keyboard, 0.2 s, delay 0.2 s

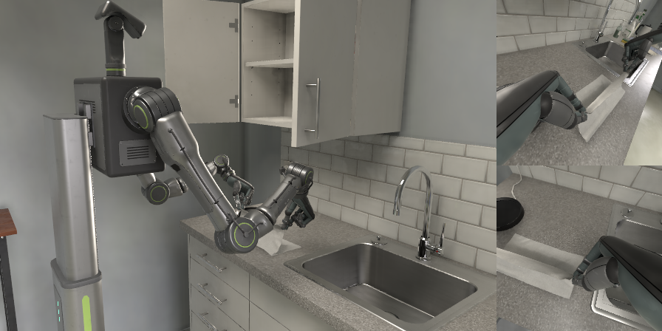R 146 513 1412, -50 86 12, 76 37 53, 0, tips 17 47 149, 20 61 149, 7 53 75, -12 51 67, -26 49 61. L -23 515 1659, -5 70 -71, -98 -16 -9, 0, tips 17 -43 149, 21 -58 148, 8 -54 74, -12 -51 67, -26 -50 60. Camera 1530, 0 20 98, 100 0 0

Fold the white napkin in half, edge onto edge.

R> d11 f14 w7 k2 j1 L> d11 f14 w7 i2 e2 j1
